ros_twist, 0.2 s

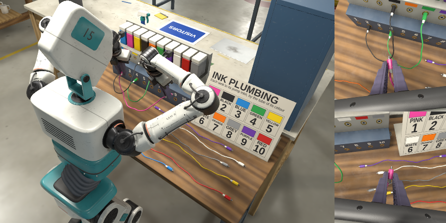R 413 -166 219, 35 -13 -93, -34 -94 0, 13. L 436 129 209, 35 13 -93, 35 -94 0, 13. Base. Camera -450 -710 1071, 62 39 -69, 56 -83 3

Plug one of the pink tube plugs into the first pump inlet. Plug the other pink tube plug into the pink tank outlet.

right_twist: {linear: {x: 0.000, y: 0.000, z: 0.000}, angular: {x: 0.00, y: 0.00, z: 0.00}}
right_gripper: {position: 0.000}
left_twist: {linear: {x: 0.000, y: 0.000, z: 0.000}, angular: {x: 0.00, y: 0.00, z: 0.00}}
left_gripper: {position: 0.000}
cmd_vel: {linear: {x: 0.000, y: 0.000}, angular: {z: 0.58}}
